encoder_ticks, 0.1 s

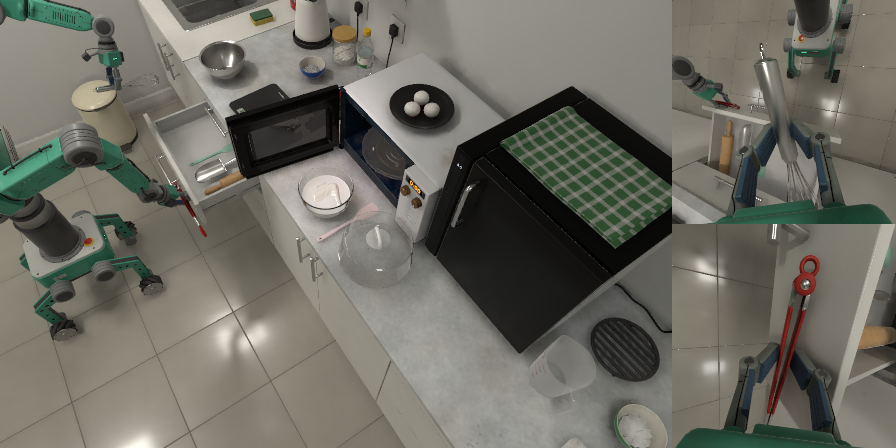R joints 119 13 4 110 -14 20 95, 548 -299 54, 51 15 -85, 86 -9 50, 14. L joints 140 0 19 77 13 -75 30, 520 98 364, -28 -35 -89, -36 90 -24, 18. Torso joints 181. Base. Camera 483 -1526 1531, 30 45 -84, 84 -54 0
3407,2201,2091,3301,1884,2278,3131,14,3642,2047,2261,2929,2196,1192,2389,18,181,0,0,2048

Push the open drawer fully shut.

3368,2197,2112,3195,1896,2275,3126,1,3670,2087,2270,2950,2255,1177,2439,0,181,0,0,2048
